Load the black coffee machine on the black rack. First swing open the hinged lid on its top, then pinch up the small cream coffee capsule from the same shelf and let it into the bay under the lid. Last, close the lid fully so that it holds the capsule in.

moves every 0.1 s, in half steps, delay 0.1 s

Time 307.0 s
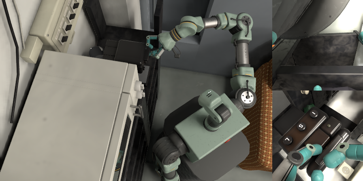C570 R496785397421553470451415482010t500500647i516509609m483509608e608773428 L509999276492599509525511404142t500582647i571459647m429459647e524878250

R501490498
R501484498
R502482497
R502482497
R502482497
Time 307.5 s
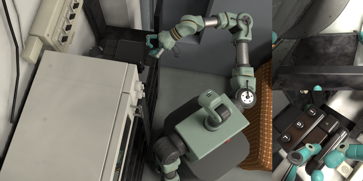C570 R496783397421553470451415482010t500499647i516509609m483509608e608772428 L509999276492599509525511404142t500582647i571459647m429459647e524878250

R500482497
R500482497
R500484497
R501484498t500502498
R501484498
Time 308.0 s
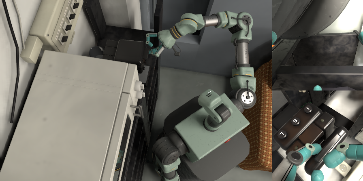C570 R496780397421553469451415482010t500499647i516509609m483509608e608770427 L509999276492599509525511404142t500582647i571459647m429459647e524878250

R500482497t500503498
R500482497
R500482497
R498482499t500503499
R498482499
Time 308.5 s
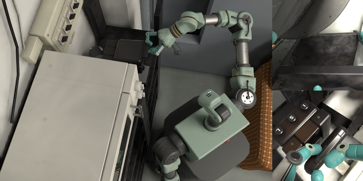C570 R495777397421553470451415482010t500499647i516509609m483509608e607768427 L509999276492599509525510404142t500582647i571459647m429459647e524878250

R498482496
R498484496
R497484498
R497484498
R497482498
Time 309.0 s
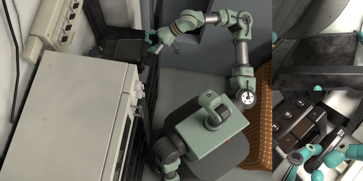C570 R495774398421553469451415482010t500500647i516509609m483509608e606767426 L509999276492599509525510404142t500582647i571459647m429459647e524878250

R497482498
R497482498
R497484498
R497484498
R495484496
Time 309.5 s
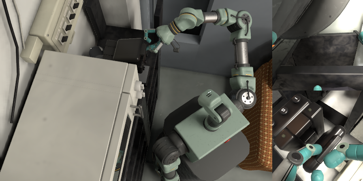C570 R494771398421553469451415482010t500500647i516509609m483509608e605765426 L509999276492599509525511404142t500582647i571459647m429459647e524878250

R495482496
R495482496
R496482499
R494484498
R494484498
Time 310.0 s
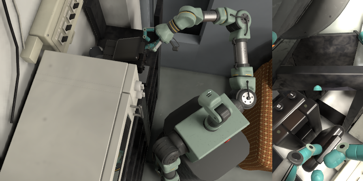C570 R492768398421553469451415482010t500500647i516509609m483509608e603763425 L509999276492599509525511404142t500582647i571459647m429459647e524878250

R494486498
R494484498
R494486498
R494484498
R494486498
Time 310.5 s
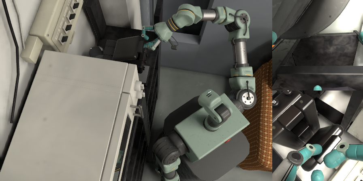C570 R491765398421553469451415482010t500500647i516509609m483509608e601762425 L509999276492599509525511404142t500582647i571459647m429459647e524878250

R494486498
R494486498
R494486498
R492486497
R494488498
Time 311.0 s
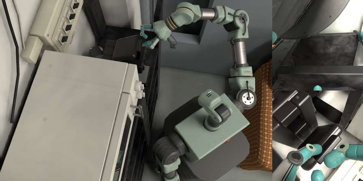C570 R489763398421553469451415482010t500500647i516509609m483509608e599760424 L509999276492599509525511404142t500582647i571459647m429459647e524878250

hold
hold
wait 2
R500494497t500501499
R497490498
R494486498500502500500
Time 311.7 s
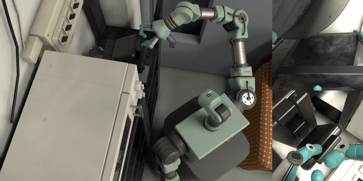C570 R489762399421553469451415482009t500500647i516509609m483509608e598760424 L509999276492599509525511404142t500582647i571459647m429459647e524878250

R493486500
R493486500
R493486500500502500500
R493486500t500502499
R491486499
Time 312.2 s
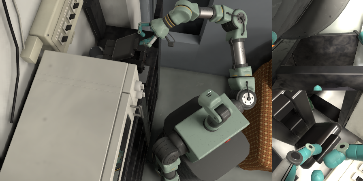C570 R487759399420553470450415482010t500499647i516509609m483509608e596758423 L509999276492599509525511404142t500582647i571459647m429459647e524878250

R491488499500502500500t500503499
R491486499
R491488499
R491486499502502501500
R491488499
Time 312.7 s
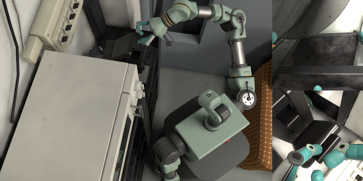C570 R485757399420553471450415483010t500501647i516509609m483509608e594756422 L509999276492599509525511404142t500582647i571459647m429459647e524878250

R491486499
R491488499500502500500t500501499
R491486499
R491488499500502500500
R491486499
